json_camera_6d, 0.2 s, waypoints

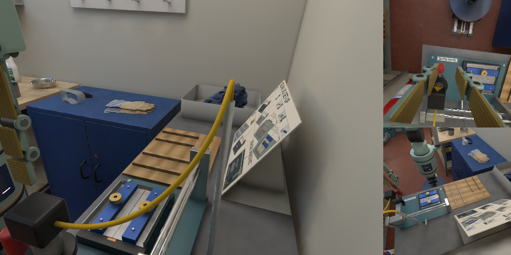R -256 72 297, -4 89 45, 30 -42 86, 46. Camera 439, 5 -90 -44
{"arm": {"position": [-0.256, 0.072, 0.297], "rotation": [-0.953, -0.172, 0.248, 0.299, -0.419, 0.857], "gripper": 0.046}}

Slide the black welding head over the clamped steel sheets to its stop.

{"arm": {"position": [-0.248, 0.090, 0.285], "rotation": [-0.958, -0.171, 0.230, 0.282, -0.408, 0.869], "gripper": 0.046}}
